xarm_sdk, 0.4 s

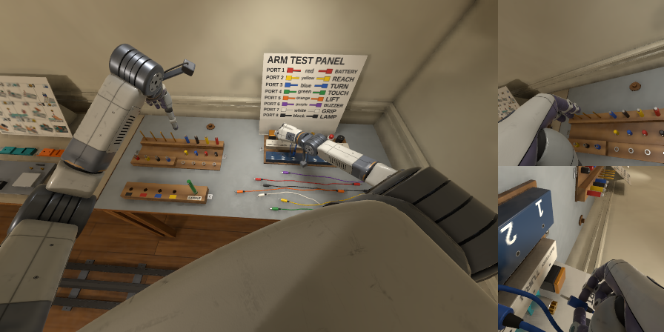R 573 -473 103, 72 -48 -50, 58 81 4, 1, tips 18 35 106, 19 57 107, 7 45 62, -10 42 56, -22 41 51. L 625 -13 356, 0 0 -100, -100 0 0, 96, tips 15 12 123, 21 -106 124, 4 -106 125, -13 -107 122, -28 -104 102. Base. Camera 112 -32 741, 48 -25 -84, -46 -89 0
right.set_servo_cartesian([573.1, -473.1, 103.5, 175.0, 59.8, 140.3])
right.set_gripper_position(12)
right.move_thumb(17.6, 34.5, 106.0)
right.move_index(18.8, 57.0, 107.3)
right.move_middle(6.7, 44.8, 62.5)
right.move_ring(-10.0, 42.2, 56.5)
right.move_little(-21.9, 41.4, 51.4)
left.set_servo_cartesian([624.9, -13.1, 355.6, 180.0, 0.0, -90.0])
left.set_gripper_position(850)
left.move_thumb(15.0, 12.0, 123.1)
left.move_index(21.1, -105.6, 124.2)
left.move_middle(4.0, -106.2, 125.3)
left.move_ring(-12.6, -106.9, 121.5)
left.move_little(-28.1, -104.4, 102.2)
base.move(0.0, 0.0, 0.0)

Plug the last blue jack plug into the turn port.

right.set_servo_cartesian([577.5, -476.8, 88.1, 175.8, 64.2, 141.0])
right.set_gripper_position(0)
right.move_thumb(17.9, 39.5, 103.7)
right.move_index(19.5, 52.2, 105.2)
right.move_middle(6.7, 44.8, 62.4)
right.move_ring(-10.1, 42.3, 56.2)
right.move_little(-21.4, 41.0, 51.8)
base.move(0.0, -0.1, 0.0)
